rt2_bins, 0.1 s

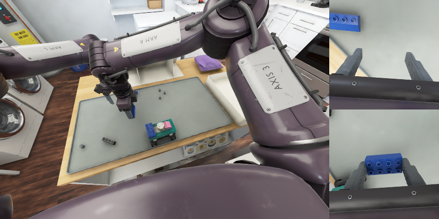R 462 79 105, 1 0 -100, 100 -10 1, 62. L 606 166 69, 0 0 -100, -83 56 0, 78. Base. Head -12 54. Camera 129 -14 539, 57 -12 -81, -21 -98 0

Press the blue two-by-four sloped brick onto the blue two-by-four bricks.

0 114 119 136 129 128 134 134 136 112 126 128 129 130 73 128 128 128 128 128
